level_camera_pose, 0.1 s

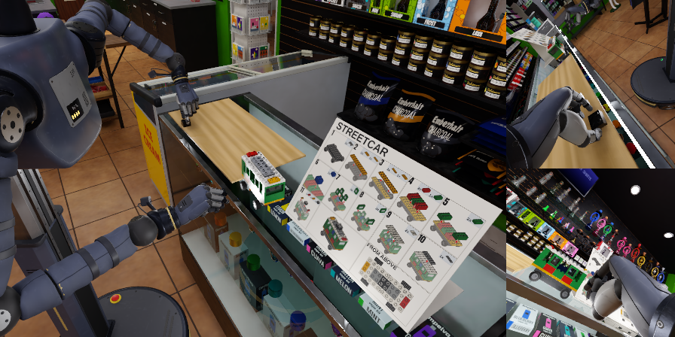R -74 601 698, 77 50 39, 44 -87 23, 0, tips 21 44 80, 17 46 124, 6 43 74, -10 40 66, -22 39 60. L -271 636 1252, 0 100 0, -45 0 89, 24, tips 15 -20 124, 15 -74 125, 6 -44 75, -9 -40 66, -21 -39 60. Base. Camera 674, 0 58 82, 100 0 0
R482650425577550539544413523000t500500500i500500500m500500500r500500500l500500500 L432659563500600500455500589024t500500500i500500500m500500500r500500500l500500500 B500500500

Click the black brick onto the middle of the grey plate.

Rt500501500i500501501 L432663563500600500455500589024i499500500m500500499
